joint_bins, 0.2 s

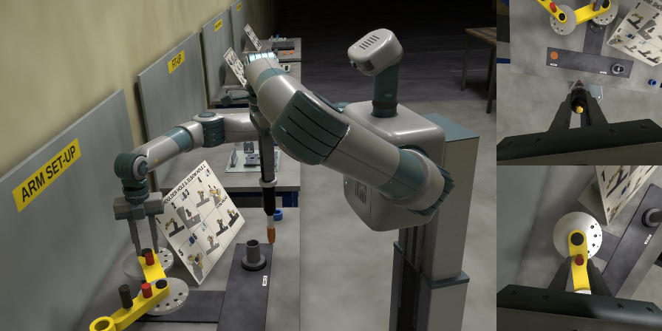R joints 91 14 -88 67 -90 92 -35, 729 -60 250, 0 1 -100, -100 3 0, 38. L joints 127 27 -86 119 -51 91 -86, 395 67 496, 0 0 -100, 1 -100 0, 32. Torso joints 821. Base. Camera 605 1089 985, -14 -90 -41, -98 19 -7

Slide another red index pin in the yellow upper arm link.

125 128 127 128 126 125 128 75 128 128 128 128 128 128 128 36 128 128 128 128
